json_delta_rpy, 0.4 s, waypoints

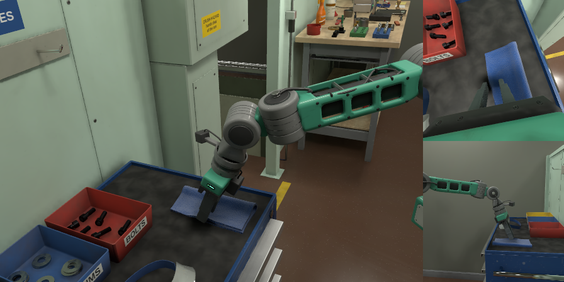R 710 -198 991, 26 -27 -93, -72 -69 0, 30. Camera 897 493 1564, -26 -84 -48, -95 32 -6

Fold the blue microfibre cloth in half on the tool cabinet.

{"arm": {"position": {"x": 7.8, "y": 8.9, "z": 16.2}, "rotation": {"roll": 0.0, "pitch": 0.0, "yaw": 0.5}, "grip": 0.46}}
